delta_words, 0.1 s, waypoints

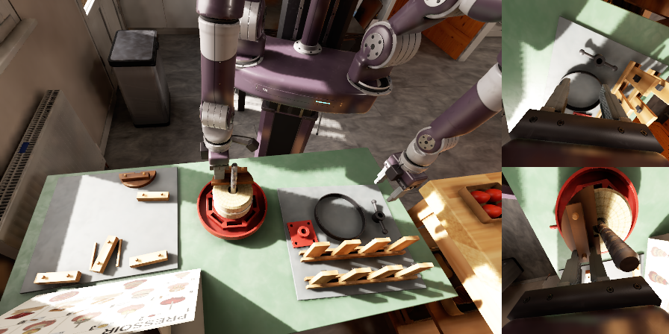R -43 580 417, 0 100 1, 12 1 -99, 19. L 469 598 396, 0 100 0, 27 0 -96, 56. Base. Camera 760, 7 80 60, 100 -9 0

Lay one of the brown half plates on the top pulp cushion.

R right 1 down 4 near 3 tipaway 0 close 19 L right 0 B500501500
